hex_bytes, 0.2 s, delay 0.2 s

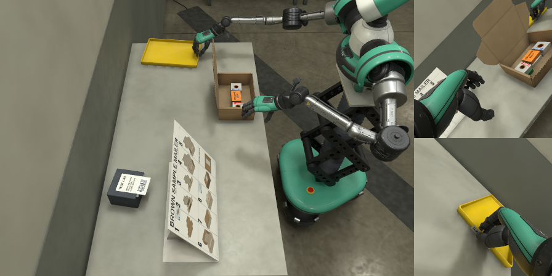R -45 1185 1557, -25 97 -7, -93 -26 -25, 0, tips 18 41 124, 21 56 127, 4 51 125, -12 46 120, -28 49 110. L 195 1033 961, -18 98 7, 92 19 -34, 69, tips 14 -5 124, 21 -89 125, 4 -89 125, -12 -90 122, -28 -91 108. Base. Camera 1208, 0 77 63, 100 0 0

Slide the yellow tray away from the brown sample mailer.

80C8186F6800800800F167FA7C480780183B8028008358028008378058018337FF800800800800800800463800800800800800800800800800800800800800800800800800800
